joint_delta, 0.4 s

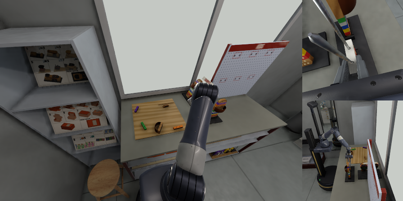R joints 34 65 67 -55 39 97, 516 -441 125, 0 -61 -79, -100 0 0, 20. Torso joints 592. Base. Head -12 43. Camera 23 135 843, 72 -15 -68, -20 -98 0

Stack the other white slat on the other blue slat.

R500503499499499501512
